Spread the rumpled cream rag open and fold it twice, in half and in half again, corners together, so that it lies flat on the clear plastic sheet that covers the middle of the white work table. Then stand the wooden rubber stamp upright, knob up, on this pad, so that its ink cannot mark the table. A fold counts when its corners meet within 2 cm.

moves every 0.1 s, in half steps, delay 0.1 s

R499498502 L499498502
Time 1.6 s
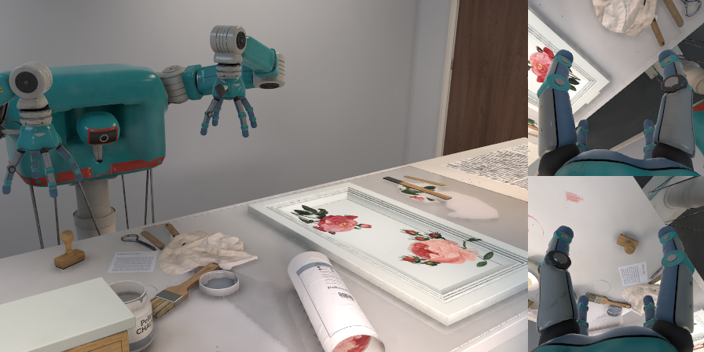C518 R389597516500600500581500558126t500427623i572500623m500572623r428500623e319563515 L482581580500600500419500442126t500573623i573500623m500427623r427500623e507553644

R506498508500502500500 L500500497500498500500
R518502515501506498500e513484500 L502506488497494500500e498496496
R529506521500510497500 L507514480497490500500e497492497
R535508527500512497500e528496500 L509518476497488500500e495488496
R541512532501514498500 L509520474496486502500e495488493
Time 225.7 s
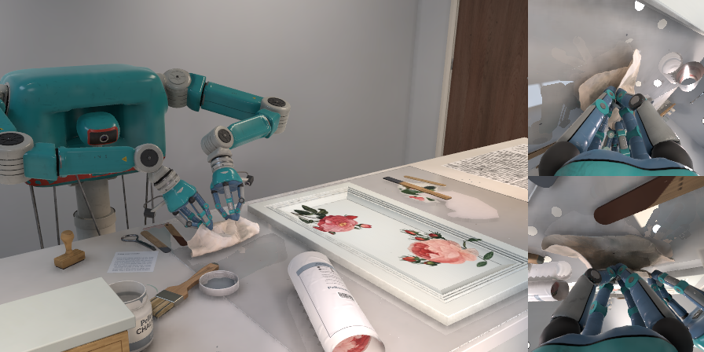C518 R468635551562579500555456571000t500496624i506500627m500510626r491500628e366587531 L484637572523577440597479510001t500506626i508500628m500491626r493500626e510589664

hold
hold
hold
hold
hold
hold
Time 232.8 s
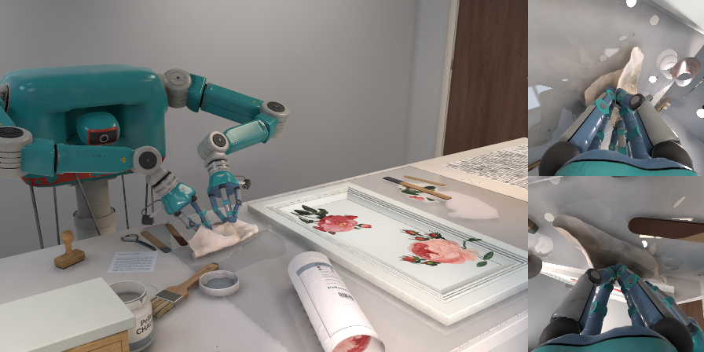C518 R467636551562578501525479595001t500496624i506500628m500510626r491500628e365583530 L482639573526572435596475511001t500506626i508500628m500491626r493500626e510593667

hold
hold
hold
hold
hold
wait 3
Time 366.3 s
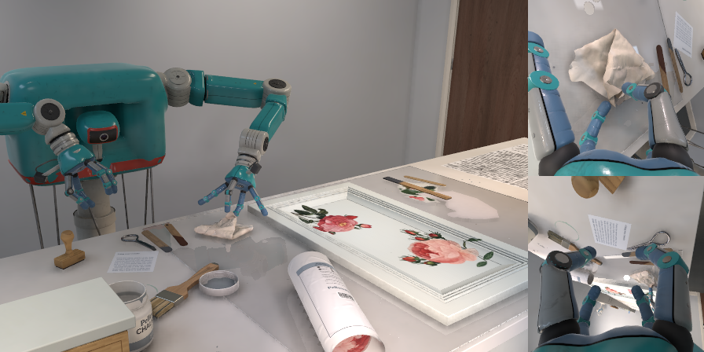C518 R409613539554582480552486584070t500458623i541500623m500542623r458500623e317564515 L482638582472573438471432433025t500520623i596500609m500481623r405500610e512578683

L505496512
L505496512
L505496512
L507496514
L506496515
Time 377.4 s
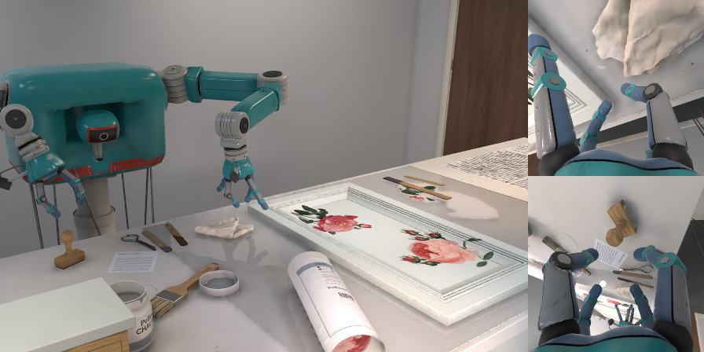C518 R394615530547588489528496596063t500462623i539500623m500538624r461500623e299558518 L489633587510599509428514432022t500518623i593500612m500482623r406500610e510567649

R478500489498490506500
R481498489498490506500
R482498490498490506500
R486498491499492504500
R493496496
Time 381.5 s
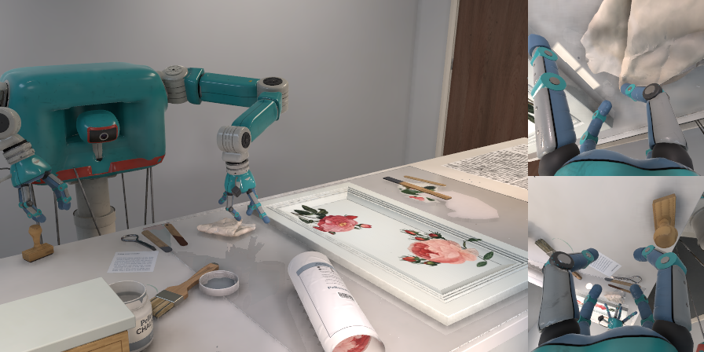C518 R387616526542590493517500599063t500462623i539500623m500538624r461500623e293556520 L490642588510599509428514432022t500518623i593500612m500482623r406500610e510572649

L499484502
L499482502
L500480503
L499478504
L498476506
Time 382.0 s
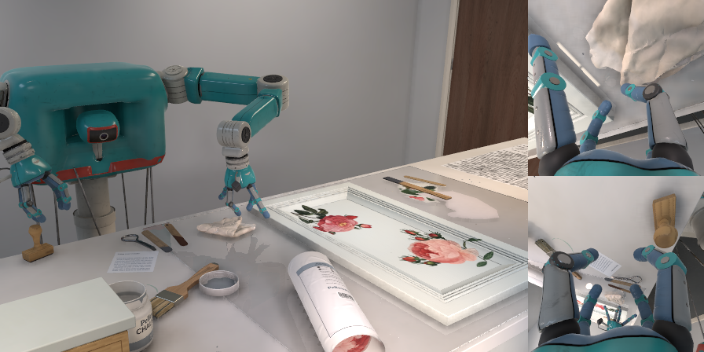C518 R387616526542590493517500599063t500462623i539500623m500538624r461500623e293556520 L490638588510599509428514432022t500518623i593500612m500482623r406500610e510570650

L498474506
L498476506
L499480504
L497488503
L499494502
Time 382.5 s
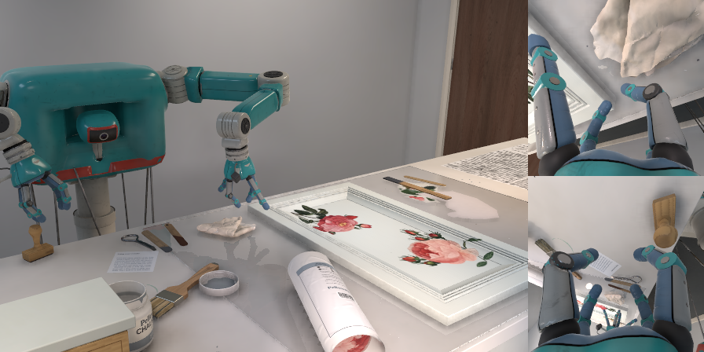C518 R387616526542590493517500599063t500462623i539500623m500538624r461500623e293556520 L490633589510599509428514432022t500518623i593500612m500482623r406500610e510567651

hold
hold
R495498503 L502490501499498504500
R491498505 L503482503495496509500
R486496504 L506476505491494511500
R485496506 L508472506490490512500
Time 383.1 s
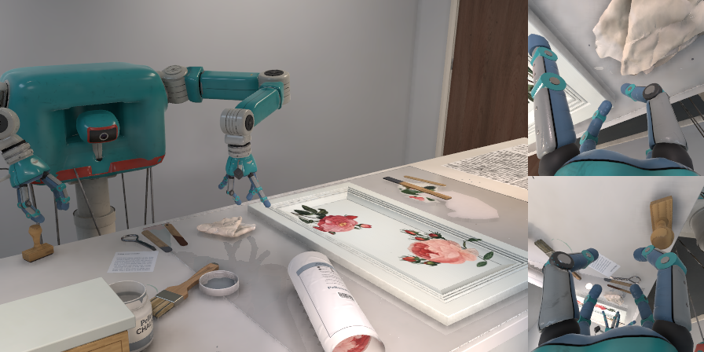C518 R385616526542590493517500599063t500462623i539500623m500538624r461500623e292556521 L490631589506600507429509430022t500518623i593500612m500482623r406500610e511566653

R482498509 L511472506490488512500
R480498509 L513472506489490514500
R480498509 L515472510486488517500
R478498511 L517472511487486518500
R477496509 L518474513487486518500
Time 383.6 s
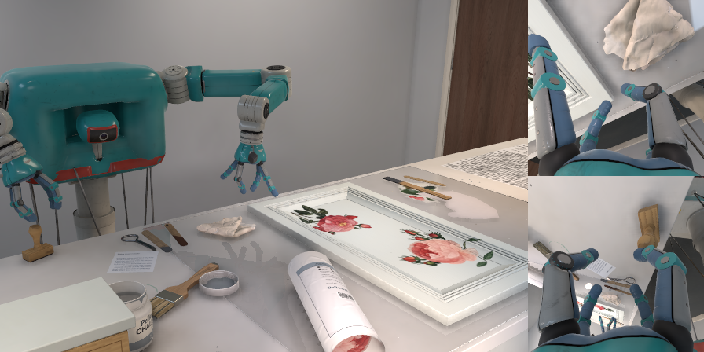C518 R380617528542590493517500599063t500462623i539500623m500538624r461500623e288555523 L494624591491600495438491422022t500518623i593500612m500482623r406500610e513564663

R477496509 L519476511485488518500
R477496509 L521478512485488518500
R477496512 L523480514486486520500
R477496512 L525480513486486520500
R478498511 L527482515486486517500
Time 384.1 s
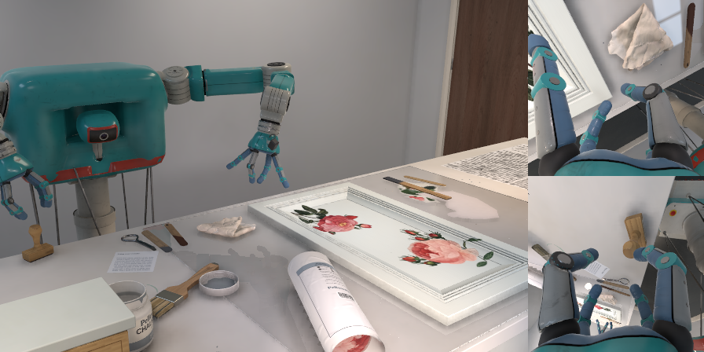C518 R374616531542590493517500599063t500462623i539500623m500538624r461500623e282554526 L500619593475595480452470418022t500518623i593500612m500482623r406500610e513563675

R480496509 L525484513487488515500
R480496509 L525488513489488517500
R482496506 L524490512487490515500
R485496506 L521492512490492512500
R486498507 L517494511491492511500
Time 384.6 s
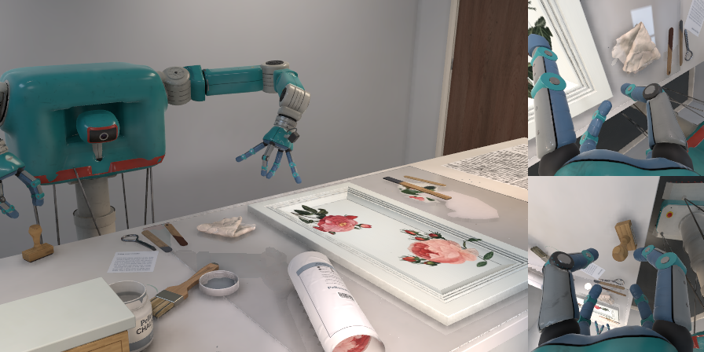C518 R369616532542590492517500599063t500462623i539500623m500538624r461500623e276552530 L506616596464587466466454418022t500518623i593500612m500482623r406500610e512562685

R488498505e486512507 L514494509494492508500
L507496504496496505500
L502496501
hold
hold
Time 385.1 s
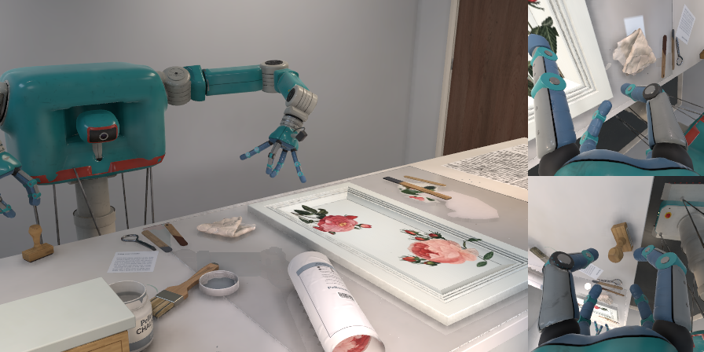C518 R367616533542590493517500599063t500462623i539500623m500538624r461500623e274553532 L509615597461584461472449418022t500518623i593500612m500482623r406500610e512563689

R502502501t500504500i496500500m500496500r504500500
R504510501t500507499i490500498m500489498r510500498
R508514499t500503500i497500500m500497500r503500500
R511516499t500508498i488500497m500488497r512500497
R510520498t500499501i502500501m500503501r498500501
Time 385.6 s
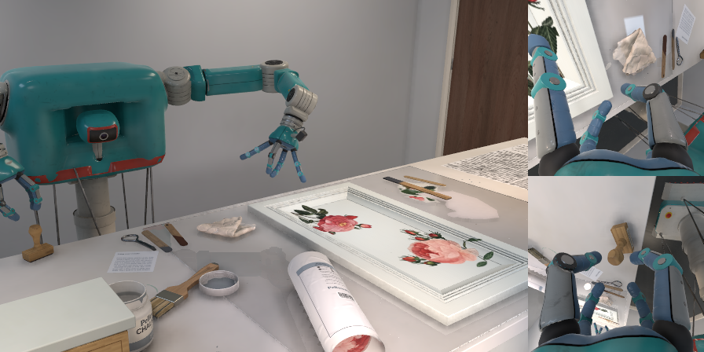C518 R369619533542590493517500599052t500466623i533500623m500532623r467500622e275555530 L509615598461584461472449418022t500518623i593500612m500482623r406500610e512563689

R508524499
R510524500t500496501m500506501
R513522500
R513522500
R510520500
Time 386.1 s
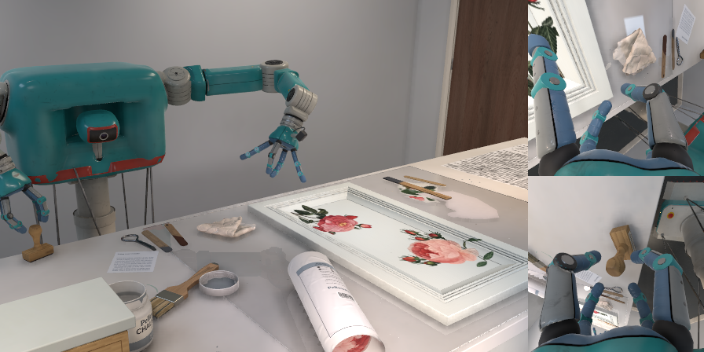C518 R372627533542590493517500599055t500465623i534500623m500534623r466500623e279560527 L509615598461584461472449418022t500518623i593500612m500482623r406500610e511563689

R509516502
R507510501
R503504500
hold
hold
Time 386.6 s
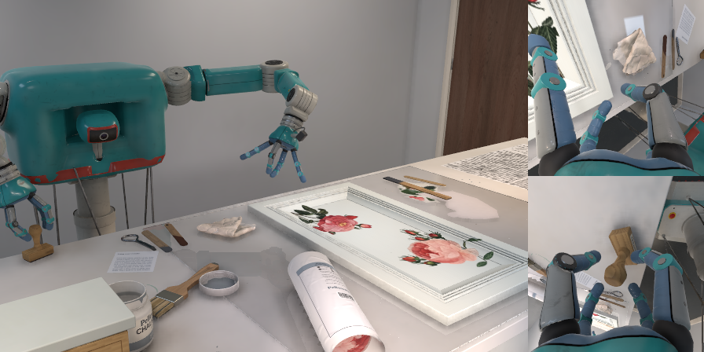C518 R374631532542590493517500599056t500465623i534500623m500535623r466500623e282564525 L509615597461584461472449418022t500518623i593500612m500482623r406500610e512563689

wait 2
R500496500t500504500i495500500m500496500r504500500
Rt500505500m500495500r505500500
Rt500505500i495500500m500495500r505500500
Rt500505500i495500500m500495500r505500500
Rt500505500i495500500m500495500r505500500
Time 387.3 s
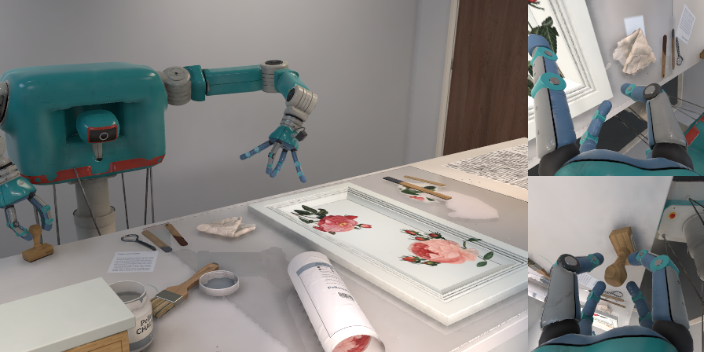C518 R374630532542590493517500599046t500470623i529500623m500530623r470500623e282564525 L509615598461584461472449418022t500518623i593500612m500482623r406500610e512563689

Rt500505500i495500500m500495500r505500500
Rt500505500i495500500m500495500r505500500
Rt500505500i495500500m500495500r505500500
Rt500505500i494500500m500495500r505500500
Rt500505500i494500500m500495500r505500500
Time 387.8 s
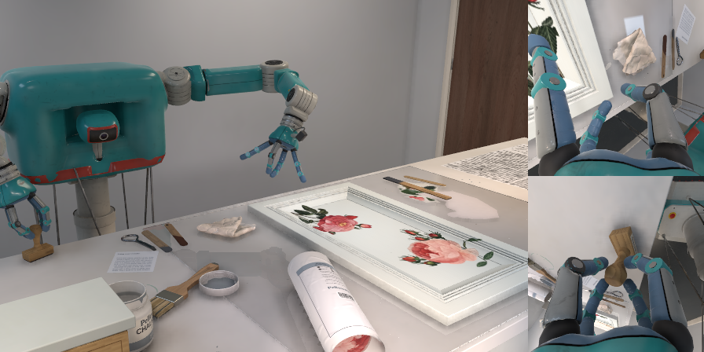C518 R374630532542590493517500599032t500478623i522500623m500523623r477500623e282564525 L509615598461584461472449418022t500518623i593500612m500482623r406500610e512563689

Rt500505500i494500500m500495500r505500500
Rt500505500i494500500m500495500r505500500
Rt500501499i498500499m500498499r502500499
Rt500507496i489500494m500489495r511500495
Rt500513492i480500488m500481489r520500489
Rt500517491i475500485m500476486r525500486
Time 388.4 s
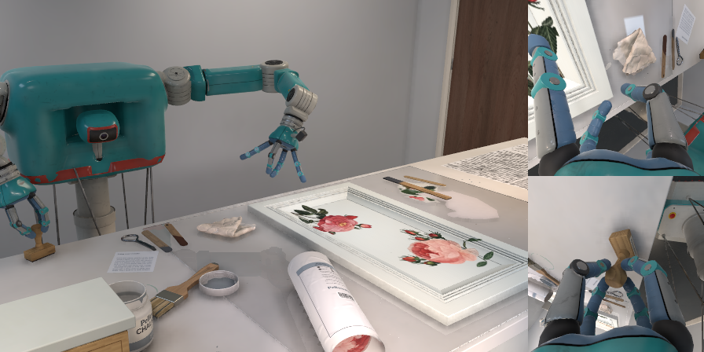C518 R374630532542590493517500599023t500482623i518500624m500519623r481500623e282564525 L509615598461584461472449418022t500518623i593500612m500482623r406500610e512563689

Ri477500486r524500486
Rt500515492
R499490502i477500487
R499484502
R499482502
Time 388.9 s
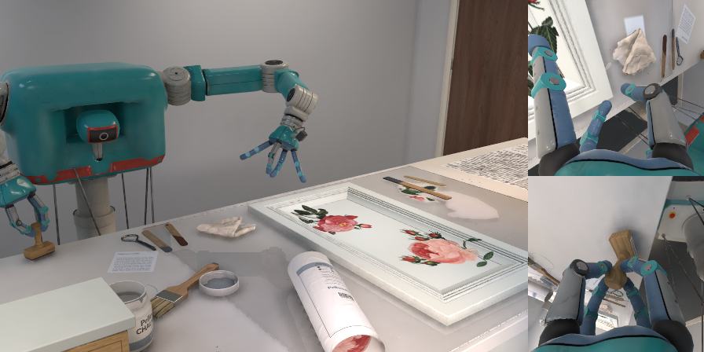C518 R374630533542590493517500599020t500484622i516500622m500518622r482500623e282564525 L509615597461584461472449418022t500518623i593500612m500482623r406500610e512563689

R499482502
R502480501500498500500
R504478501
R504478501
R503478503
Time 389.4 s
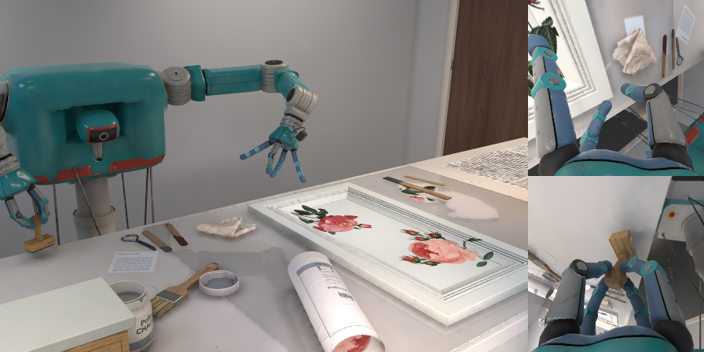C518 R375625533542590493516500599020t500484622i516500622m500518622r482500623e282561525 L509615598461584461472449418022t500518623i593500612m500482623r406500610e512563689

R505478504
R506480502500498500500
R509482502
R512482502500496500500
R519484505500494500500
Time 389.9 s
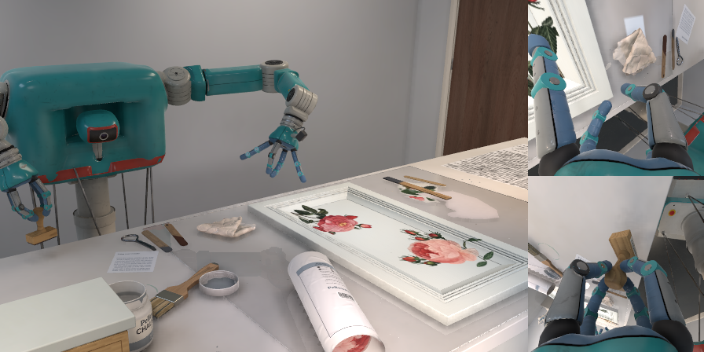C518 R377620533542590494515500599020t500484622i516500622m500518622r482500623e283560524 L509615598461584461472449418022t500518623i593500612m500482623r406500610e512563689

R526484509
R535486514500496500500
R546486517498494499500
R554486519498494499500
R562486523500494500500
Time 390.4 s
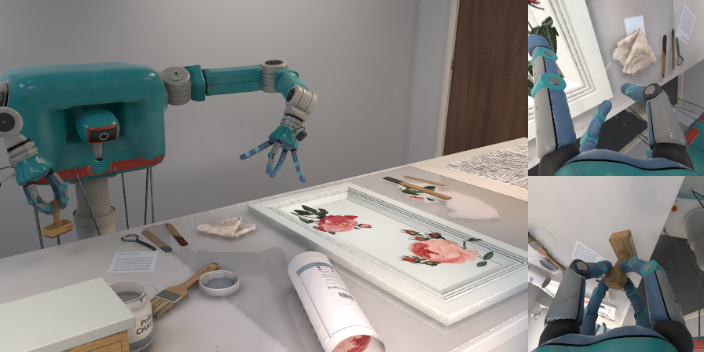C518 R386617536543590495509501600020t500484622i516500622m500518622r482500623e292562520 L509615598461584461472449418022t500518623i593500612m500482623r406500610e512563689

R568488525500494500500
R574488527500494500500
R575486529500494500500
R575486529500494500500m499478488r524500486
R576488527500494500500e588498500
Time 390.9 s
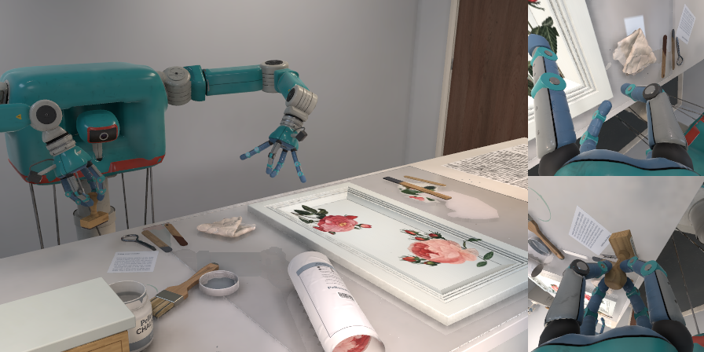C518 R406615543543590498504500600020t500484622i516500622m500517622r482500623e315565515 L509615597461584461472449418022t500518623i593500612m500482623r406500610e512563689

R577492530498494499500
R574494530498494499500
R569494526501494498500
R565494525501494498500
R564496527498494499500
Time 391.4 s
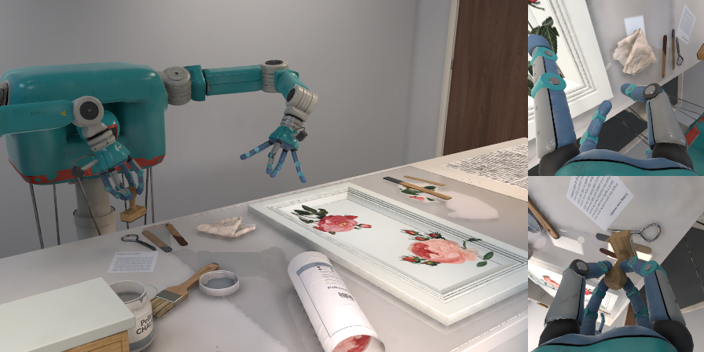C518 R427614550543590501498500600020t500484622i516500622m500517622r482500623e338566516 L509615597461584461472449418022t500518623i593500612m500482623r406500610e511563689

R565498528498494499500
R565500528500494500500i478500488m499478488r524500485
R567500529500494500500m499478488
R567498529500494500500m499479488r524500486
R567498529498494499500t500512494i481500490m499482490r521500489
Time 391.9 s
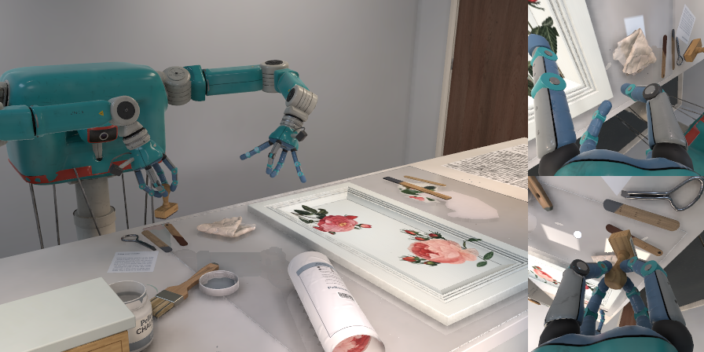C518 R446614558542591503492500600020t500484622i516500622m500517622r482500622e357567523 L509615597461584461472449418022t500518623i593500612m500482623r406500610e512563689

R565498528500494497500t500510495i485500492m499485492r517500491
R562496525m498485493
R557498522500496500500m498485493
R553500521500494500500m498485493r518499491
R549498522498494499500m498485492
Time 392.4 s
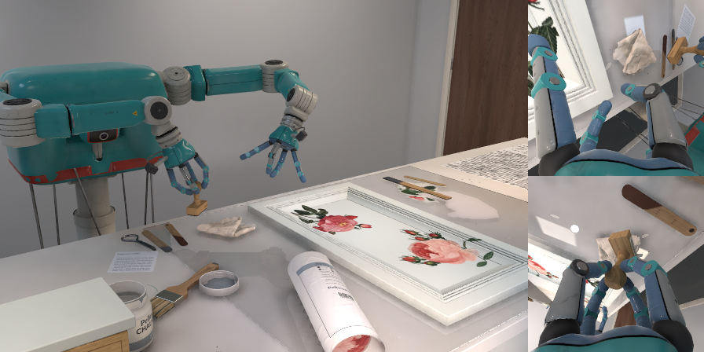C518 R463615564542591506487500599021t500484622i516500622m500518622r482500623e372568534 L509615597461584461472449418022t500518623i593500612m500482623r406500610e512563689

R543498520498496499500m498485492
R536500517500496500500m498485492
R530500514500494500500i485499493m498485493
R527502512m498485493
R519502511500498497500i485499493m498485493
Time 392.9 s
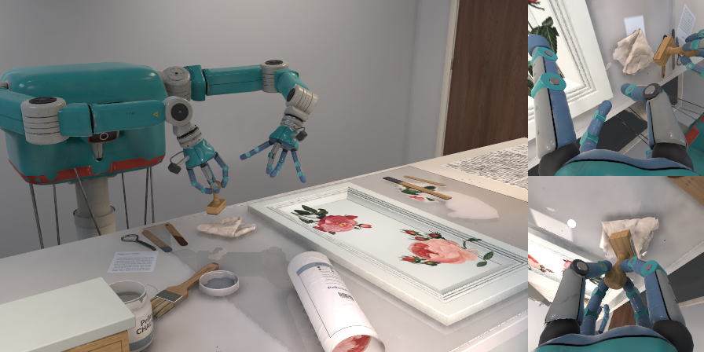C518 R474616569542591508481500598020t500484622i517500622m500518622r482500623e382569544 L509615597461584461472449418022t500518623i593500612m500482623r406500610e512563689

R515502510500498497500m498485492
R511504506500498500500m498485492
R511506506500498500500m498485492
R509508505m498485492
R505508504i484499493m498485493r518499491
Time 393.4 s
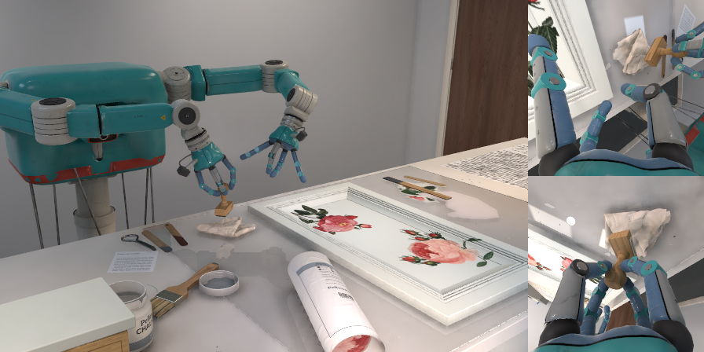C518 R478618571542590508480500598020t500484622i517500623m500518622r482500623e385570548 L509615598461584461472449418022t500518623i593500612m500482623r406500610e512563689

R503508505500498500500i484499493m498485493r518499491
R505506504i484499492m498485492r518499490
R503504503i484499492m498485492r518499490
R502504501i484499492m498485492r518499490
Ri484499492m498485492
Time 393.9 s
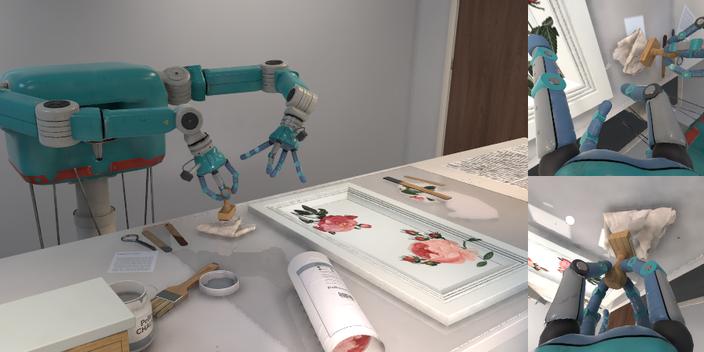C518 R480621571542590509479500598020t500484622i517500623m500518622r482500622e387572550 L509615598461584461472449418022t500518623i593500612m500482623r406500610e512563689

Ri484499492m498485492r518499491
Ri484499492m498485493r518499491
Ri484499492m498485493r518499491
Ri484499492m498485493r518499491
R499498502i484499492m498485492r518499491
R499500502i484499492m498485492r518499491
R499502502i484499492m498485492r518499491
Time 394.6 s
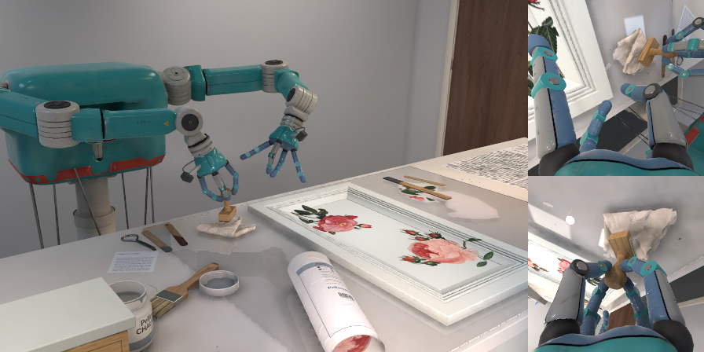C518 R480622571542590509479500598021t500484622i517500623m500518622r482500622e387572550 L509615597461584461472449418022t500518623i593500612m500482623r406500610e512563689

R500504503i484499492m498485492r518499491e503496503
R500506503i484499492m498485493r518499491
R499504502i484499492m498485493r518499491
R500506500i484499492m498485493r518499491
R500506500i484499492m498485492r518499491
